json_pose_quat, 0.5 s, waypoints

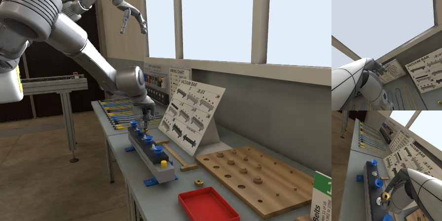R 497 -416 119, 0 1 -100, 78 62 0, 11, tips 16 33 134, 16 71 135, 7 48 68, -11 47 60. L 674 -30 506, 0 0 -100, -100 0 0, 104, tips 9 10 133, 25 -112 135, 6 -113 135, -11 -113 131. Camera 85 -1242 415, 51 82 -24, 84 -54 -5
{"right": {"position": [0.497, -0.416, 0.119], "rotation": [0.001, -0.436, -0.900, -0.003], "gripper": 0.011, "thumb": [0.016, 0.033, 0.134], "index": [0.016, 0.071, 0.135], "middle": [0.007, 0.048, 0.068], "ring": [-0.011, 0.047, 0.060]}, "left": {"position": [0.674, -0.030, 0.506], "rotation": [0.000, 0.707, -0.707, -0.001], "gripper": 0.104, "thumb": [0.009, 0.010, 0.133], "index": [0.025, -0.112, 0.135], "middle": [0.006, -0.113, 0.135], "ring": [-0.011, -0.113, 0.131]}}

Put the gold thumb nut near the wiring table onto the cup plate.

{"right": {"position": [0.497, -0.417, 0.116], "rotation": [0.001, -0.436, -0.900, 0.002], "gripper": 0.000, "thumb": [0.013, 0.044, 0.131], "index": [0.018, 0.060, 0.132], "ring": [-0.011, 0.046, 0.060]}}
